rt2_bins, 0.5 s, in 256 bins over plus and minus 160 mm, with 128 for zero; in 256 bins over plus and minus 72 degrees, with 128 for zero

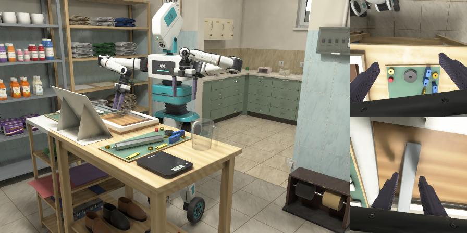R 396 -212 85, 35 -8 -93, 20 98 0, 43. L 316 288 215, 0 0 -100, 0 100 0, 128. Base. Camera 1796 1251 572, -79 -55 -26, -57 82 1

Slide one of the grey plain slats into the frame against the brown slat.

0 137 126 105 128 128 128 168 128 128 128 128 128 128 0 128 128 128
